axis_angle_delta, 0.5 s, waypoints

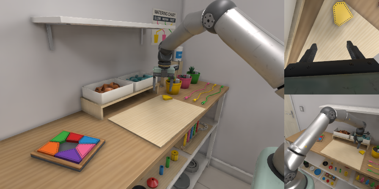R 633 -253 96, 0 1 -100, -82 -58 -1, 80. Base. Camera 178 523 401, 57 -74 -36, -78 -62 3

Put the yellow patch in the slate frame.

position: 0.4 -6.7 -3.0; rotation: 0.01 -0.01 1.00 2.5
base: 0.0 0.0 0.0
